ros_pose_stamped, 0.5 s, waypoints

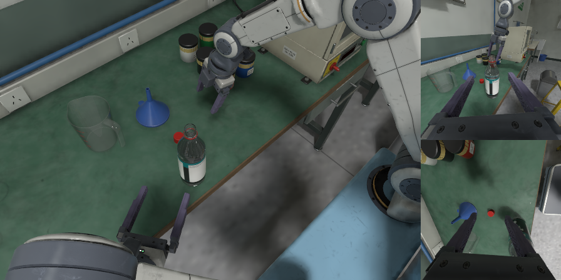R 775 -92 192, 27 4 -96, -95 17 -26, 66. L 600 185 249, 56 -81 -16, -81 -58 8, 80. Camera 349 302 845, 40 -39 -83, -67 -74 2
right_pose: {position: {x: 0.7754, y: -0.0916, z: 0.1922}, orientation: {x: -0.641, y: 0.755, z: -0.071, w: 0.118}}
right_gripper: {position: 0.0660}
left_pose: {position: {x: 0.6005, y: 0.1852, z: 0.2486}, orientation: {x: 0.689, y: -0.326, z: 0.560, w: 0.323}}
left_gripper: {position: 0.0800}

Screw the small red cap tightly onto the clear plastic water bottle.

right_pose: {position: {x: 0.8302, y: -0.0218, z: 0.0672}, orientation: {x: -0.837, y: 0.547, z: 0.000, w: -0.001}}
right_gripper: {position: 0.0630}
left_pose: {position: {x: 0.6547, y: 0.0969, z: 0.1604}, orientation: {x: 0.694, y: -0.359, z: 0.553, w: 0.288}}
